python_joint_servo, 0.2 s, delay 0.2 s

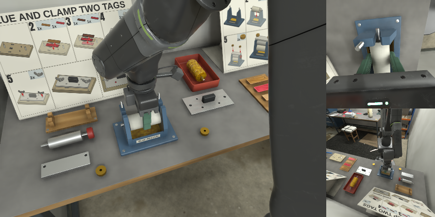R joints -1 41 92 0 47 -68, 543 -52 65, 0 0 -100, -93 37 0, 43. Torso joints 482. Base. Camera 210 187 535, 50 -47 -72, -66 -75 2
arm.servo_j([-0.016, 0.710, 1.601, 0.008, 0.824, -1.180])
arm.gripper.move(0.043)
torso.move(0.482)
base.move(0.000, 0.000, 0.000)

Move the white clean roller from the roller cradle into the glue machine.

arm.servo_j([-0.016, 0.728, 1.605, 0.008, 0.801, -1.180])
arm.gripper.move(0.033)
